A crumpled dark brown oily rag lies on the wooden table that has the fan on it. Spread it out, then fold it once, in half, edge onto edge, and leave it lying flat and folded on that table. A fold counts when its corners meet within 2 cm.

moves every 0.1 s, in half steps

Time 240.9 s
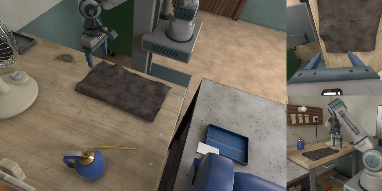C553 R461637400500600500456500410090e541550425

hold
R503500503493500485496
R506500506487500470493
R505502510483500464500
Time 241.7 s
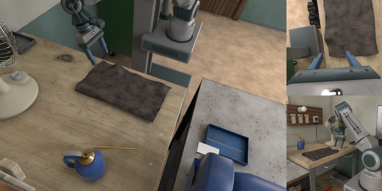C553 R464637402535592483456500410076e524553431

R508502507481500464497
R508500509481500464500
R508502509483500464497
R508500507483500464500
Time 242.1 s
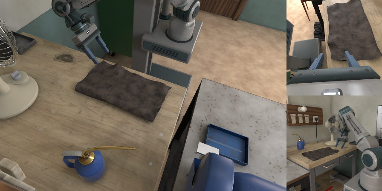C553 R465637404557577472456500410070e512559434

R508500507482500466500
R504500506489500477500
hold
hold
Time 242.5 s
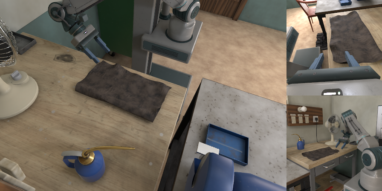C553 R466638405569564466456500410070e505564436

hold
R497502497503502516494
R495502496506504532489
R496498494506504538500
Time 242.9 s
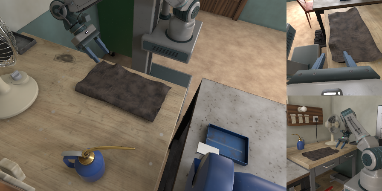C553 R466638404561572467455497411059e509560436

R492500497508504539495
R491500495508504539500
R493500496508504539495
R493500496508504539500
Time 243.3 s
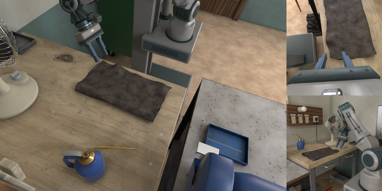C553 R464638403538587469454489412049e521551435

R493500496508504539495
R493500496508504539500
R492502497508504539495
R493502496507504536500e552472507
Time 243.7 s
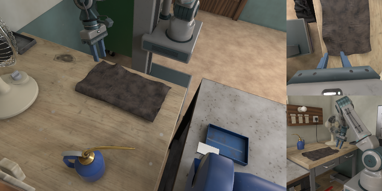C553 R463638403512596473456481412039e534545435

R493504496507502534500
R492514497507500528500
R494524498507500522500
R496526499506500513500
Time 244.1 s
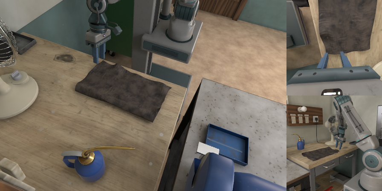C553 R461641402492597478460477412039e541542434

R499524502
R501520504503500499500
R502518507503500497500
R502516505508500496500
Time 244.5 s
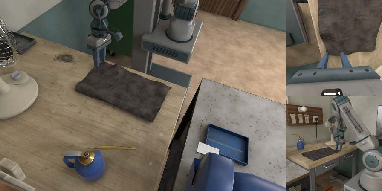C553 R461645403491598480460478411039e541544432

R502514505512500496500
R501508503510500497500
R500502500505500498495
R499502497498500499500
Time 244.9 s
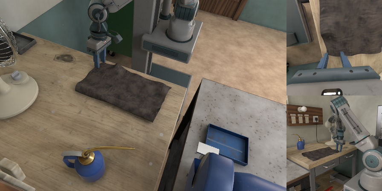C553 R461647403493599486460485410036e540546429

R499502496495500502495
R499502496492500504500
R499502496492500504500
hold
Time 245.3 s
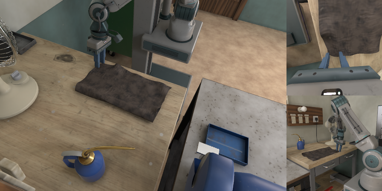C553 R461646403492598482460480411031e540545431

hold
hold
R500500500508500496505
R500496500515500493513
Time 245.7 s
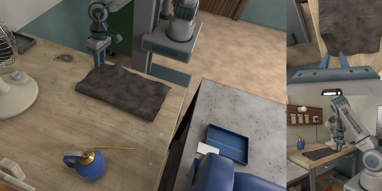C553 R461646403493599485459484410043e540545430

R500496500515500494500
R502498505508500496500
R502504505
R499508502
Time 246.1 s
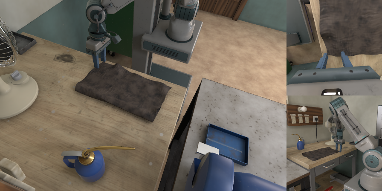C553 R461647403496599490459489409044e540548427

R500508500
R500506500502500501494
R499504497500500500500
R499504496498500499495
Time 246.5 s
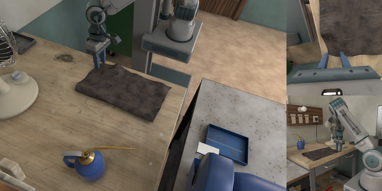C553 R461647403496599491459490409035e540548427

R499504496497500501500
R499504496497500501497
R498504493497500501500
R498504493497500503500
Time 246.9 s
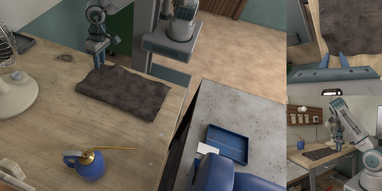C553 R461647402495599489459488410032e540548427

hold
hold
R501504498498500499500
hold
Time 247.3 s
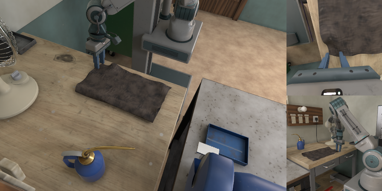C553 R461647402494599488459487410032e540548427

hold
hold
R500502500490500505500
R500498500482500509500
R500492500480500508503
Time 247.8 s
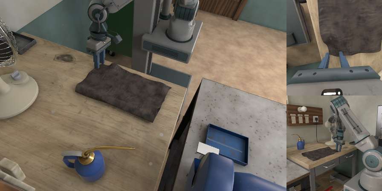C553 R461647402491598482460480411032e540545430

R501486498487500506507
R500476500500500500500
R502468501513500494523e506500496
R501470498520502490500
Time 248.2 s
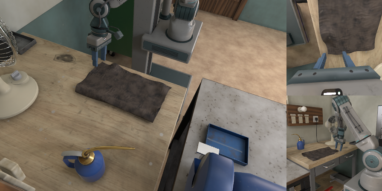C553 R461642402491598481460479411062e541543432

R501474496523502489528
R502478494525504489500
R502480494523506489500
R501488496515504493500
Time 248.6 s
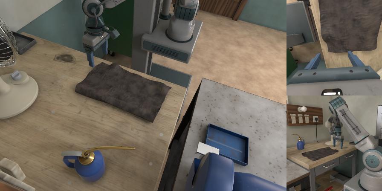C553 R461637401498600497456497410090e541548426

hold
hold
hold
R522498491492510497497
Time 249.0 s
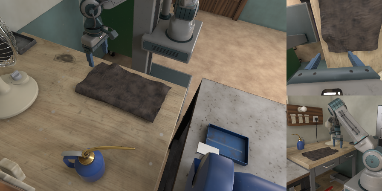C553 R461637401500600500456500410090e541549425

R544496483486520493495
R560494478482528492500
R563496475481530489497
R566496474479532488500
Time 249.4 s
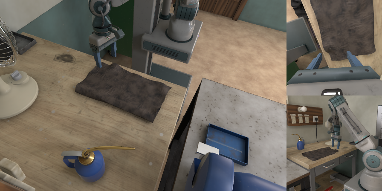C553 R472636397504599488440493420082e547544429

R565496476479532488497
R565496476479530488500
R566496474481530489497
R566496474481532489500e529468546
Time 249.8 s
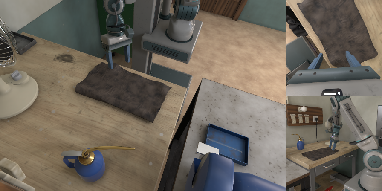C553 R486635392507596472423487437076e554538436

R568496475479532488497e527468550
R565494476478530490500
R565494476480530491497
R565494476481532489500
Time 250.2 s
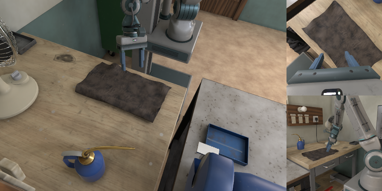C553 R499635386506590456410485458070e560532446

R565496476479532488497
R566496474479530488500
R566496474479530488497
R566494474478530490500
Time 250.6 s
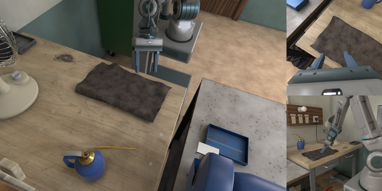C553 R513634381501581442402488482064e563527457

R566496474478530490496
R563498475481530489500
R562502475481530489500
R561508477480528491500e536502493
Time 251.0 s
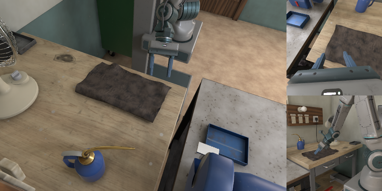C553 R526633376493572431400494504060e566525463

R556516479479524495500e551510475
R548520478480520497500e557516463
R537520483482518498500e557518458
R523512489e540512471
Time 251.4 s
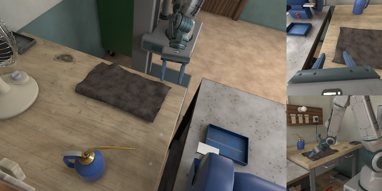C553 R537637372484563424402499519060e576528457

hold
hold
hold
R490498486514500496488
